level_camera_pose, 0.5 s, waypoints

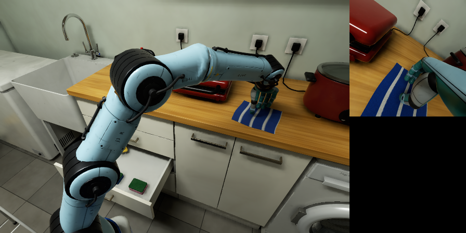R 351 482 669, 0 100 0, 56 0 83, 38, tips 18 28 148, 25 83 149, 5 84 149, -15 84 145, -33 87 130. Camera 1000, -1 62 79, 100 2 0
R588621417500600500556500583038t500500500i500500500m500500500r500500500l500500500

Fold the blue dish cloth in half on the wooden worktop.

R587623417500600500556500583038r500501500
